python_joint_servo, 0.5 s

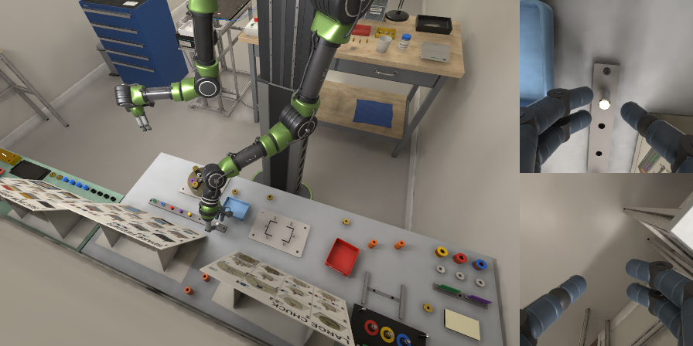R joints 52 1 92 -39 -85 -101, 276 -579 963, -1 0 -100, 64 77 0, 34, tips 0 -26 146, 12 25 147, -12 25 146. L joints -30 8 75 -30 -53 -130, 517 19 909, 0 0 -100, 99 14 0, 24, tips 0 21 146, 12 -20 147, -12 -20 147. Torso joints 838. Base. Camera 762 405 1808, -48 -32 -81, -50 86 -4
right.servo_j([0.900, 0.014, 1.611, -0.685, -1.484, -1.769])
right.gripper.move(0.034)
right.move_thumb(0.000, -0.026, 0.146)
right.move_index(0.012, 0.025, 0.147)
right.move_middle(-0.012, 0.025, 0.146)
left.servo_j([-0.523, 0.135, 1.308, -0.516, -0.928, -2.274])
left.gripper.move(0.024)
left.move_thumb(0.000, 0.021, 0.146)
left.move_index(0.012, -0.020, 0.147)
left.move_middle(-0.012, -0.020, 0.147)
torso.move(0.838)
base.move(0.000, 0.000, 0.000)

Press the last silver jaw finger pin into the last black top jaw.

right.move_thumb(0.000, -0.027, 0.146)
right.move_index(0.012, 0.025, 0.146)
right.move_middle(-0.012, 0.024, 0.146)
left.servo_j([-0.524, 0.151, 1.252, -0.533, -0.894, -2.246])
left.gripper.move(0.016)
left.move_thumb(0.000, 0.018, 0.146)
left.move_index(0.012, -0.016, 0.147)
left.move_middle(-0.012, -0.016, 0.147)
